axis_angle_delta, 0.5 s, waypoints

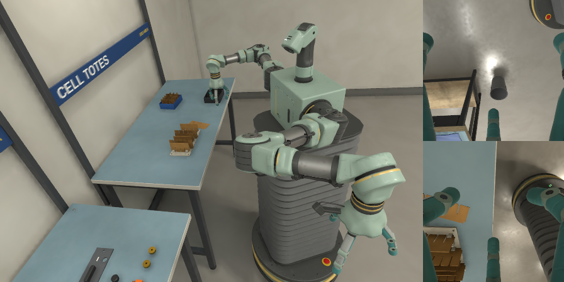R 250 -600 138, 0 0 -100, -60 80 0, 89, tips 0 -53 147, 45 26 147, -45 26 147. L 195 576 303, 0 0 -100, 0 -100 0, 142, tips 0 82 147, 71 -41 147, -71 -41 147. Base. Camera 532 874 934, -10 -80 -59, -96 23 -14

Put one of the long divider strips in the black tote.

right position: 5.1 0.1 -0.5; rotation: 0.00 0.00 1.00 37.3; gripper: 8.9; thumb: 0.0 0.0 0.0; index: 0.0 0.0 0.0; middle: 0.0 0.0 0.0
left position: 0.0 0.0 0.0
base: 0.0 0.0 0.0
